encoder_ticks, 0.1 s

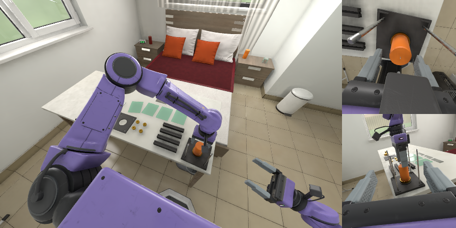R joints 124 110 22 120 152 65 -138, 356 -227 189, 28 96 4, 96 -28 0, 94. L joints 115 9 55 103 -50 -67 96, 423 -6 126, 0 0 -100, -2 -100 0, 67. Torso joints 763. Base. Camera 120 30 694, 58 25 -77, 40 -92 0
3458,3305,2303,3419,3782,2789,482,94,3362,2156,2670,3216,1476,1290,3137,67,763,0,0,2048

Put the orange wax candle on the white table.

3459,3305,2303,3418,3782,2789,482,94,3350,2145,2663,3208,1465,1302,3137,66,763,0,0,2048
